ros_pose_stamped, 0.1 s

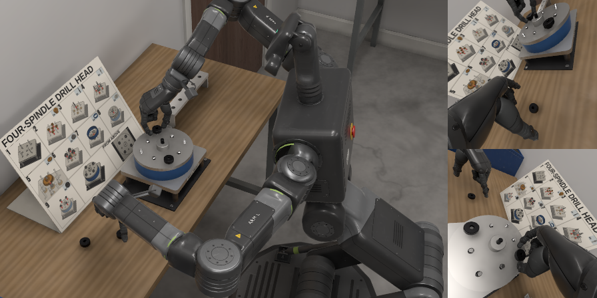R 473 16 134, 0 0 -100, 87 50 0, 16, tips 6 25 124, 24 67 125, 7 45 69, -10 42 62, -22 41 56. L 484 313 68, 0 0 -100, -53 85 0, 72, tips 15 12 123, 15 -106 124, 6 -44 74, -10 -40 66, -21 -39 60. Camera -45 1357 1391, 17 -71 -68, -97 -23 0
right_pose: {position: {x: 0.4730, y: 0.0156, z: 0.1339}, orientation: {x: -0.500, y: -0.866, z: -0.001, w: 0.003}}
right_gripper: {position: 0.0161}
right_thumb: {thumb_x: 0.0057, thumb_y: 0.0250, thumb_z: 0.1241}
right_index: {index_x: 0.0238, index_y: 0.0673, index_z: 0.1253}
right_middle: {middle_x: 0.0068, middle_y: 0.0449, middle_z: 0.0689}
right_ring: {ring_x: -0.0104, ring_y: 0.0416, ring_z: 0.0617}
right_little: {little_x: -0.0218, little_y: 0.0413, little_z: 0.0556}
left_pose: {position: {x: 0.4839, y: 0.3129, z: 0.0679}, orientation: {x: 0.277, y: -0.961, z: 0.001, w: 0.002}}
left_gripper: {position: 0.0720}
left_thumb: {thumb_x: 0.0148, thumb_y: 0.0119, thumb_z: 0.1228}
left_index: {index_x: 0.0153, index_y: -0.1061, index_z: 0.1235}
left_middle: {middle_x: 0.0059, middle_y: -0.0441, middle_z: 0.0743}
left_ring: {ring_x: -0.0097, ring_y: -0.0398, ring_z: 0.0663}
left_little: {little_x: -0.0209, little_y: -0.0394, little_z: 0.0597}

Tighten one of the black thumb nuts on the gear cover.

right_pose: {position: {x: 0.4730, y: 0.0154, z: 0.1338}, orientation: {x: -0.500, y: -0.866, z: -0.001, w: 0.003}}
right_gripper: {position: 0.0042}
right_thumb: {thumb_x: -0.0012, thumb_y: 0.0342, thumb_z: 0.1241}
right_index: {index_x: 0.0313, index_y: 0.0592, index_z: 0.1248}
right_middle: {middle_x: 0.0068, middle_y: 0.0449, middle_z: 0.0681}
right_ring: {ring_x: -0.0104, ring_y: 0.0416, ring_z: 0.0618}
right_little: {little_x: -0.0216, little_y: 0.0413, little_z: 0.0557}
left_pose: {position: {x: 0.4840, y: 0.3127, z: 0.0679}, orientation: {x: 0.277, y: -0.961, z: 0.001, w: 0.002}}
left_gripper: {position: 0.0719}
left_thumb: {thumb_x: 0.0149, thumb_y: 0.0120, thumb_z: 0.1228}
left_index: {index_x: 0.0155, index_y: -0.1057, index_z: 0.1236}
left_middle: {middle_x: 0.0059, middle_y: -0.0441, middle_z: 0.0742}
left_little: {little_x: -0.0207, little_y: -0.0394, little_z: 0.0598}
